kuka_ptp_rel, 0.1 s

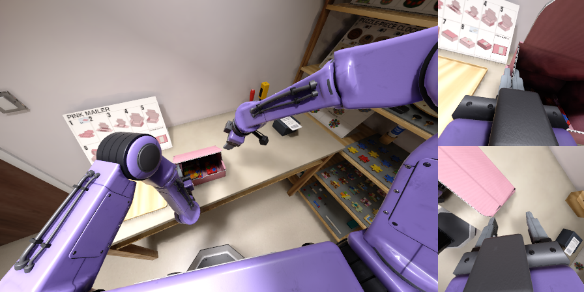R joints 161 1 16 119 -6 -18 -39, 518 -125 252, 44 16 -89, 83 -44 33, 63. L joints 108 -22 18 112 -3 120 -42, 507 117 108, 98 20 -6, 21 -98 7, 6. Torso joints 780. Base. Camera 126 -13 692, 63 -11 -77, -17 -99 0

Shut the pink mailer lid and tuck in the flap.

R: PTP_REL {A1 -1.10, A2 -0.09, A3 1.59, A4 -2.82, A5 0.78, A6 -5.26, A7 -0.01}
R: GRIP(67.4)
L: PTP_REL {A1 -0.01, A2 0.03, A3 -0.03, A4 0.02, A5 -0.04, A6 -0.01, A7 0.05}
L: GRIP(4.2)
